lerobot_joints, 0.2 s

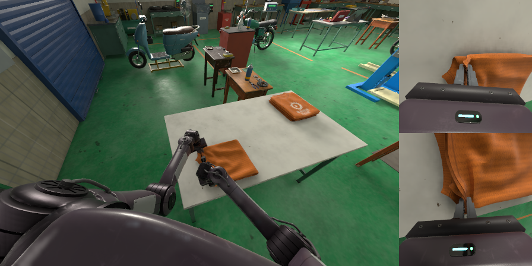R joints 25 -1 -62 67 -26 -81 47, 432 57 39, 24 -18 -95, 57 -77 29, 5. L joints 22 -6 12 59 -8 -67 35, 601 188 40, 24 -19 -95, 57 -77 29, 7. Torso joints 893. Base. Head 20 49. Camera 130 28 801, 62 23 -75, 34 -94 0
{"right_j1.pos": 24.9, "right_j2.pos": -1.0, "right_j3.pos": -61.7, "right_j4.pos": 66.9, "right_j5.pos": -26.0, "right_j6.pos": -81.5, "right_j7.pos": 47.3, "right_grip.pos": 5, "left_j1.pos": 21.5, "left_j2.pos": -6.3, "left_j3.pos": 12.1, "left_j4.pos": 59.5, "left_j5.pos": -8.0, "left_j6.pos": -67.3, "left_j7.pos": 34.8, "left_grip.pos": 6, "t1.pos": 893.0, "forward.pos": 0.0, "left.pos": 0.0, "turn_left.pos": 0.0, "pan.pos": 20.1, "tilt.pos": 48.8}

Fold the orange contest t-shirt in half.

{"right_j1.pos": 23.9, "right_j2.pos": 0.3, "right_j3.pos": -60.1, "right_j4.pos": 71.4, "right_j5.pos": -26.9, "right_j6.pos": -83.4, "right_j7.pos": 47.2, "right_grip.pos": 0, "left_j1.pos": 20.1, "left_j2.pos": -6.3, "left_j3.pos": 9.7, "left_j4.pos": 63.6, "left_j5.pos": -6.7, "left_j6.pos": -68.8, "left_j7.pos": 35.4, "left_grip.pos": 5, "t1.pos": 893.2, "forward.pos": -0.1, "left.pos": 0.1, "turn_left.pos": 0.0, "pan.pos": 20.1, "tilt.pos": 48.8}
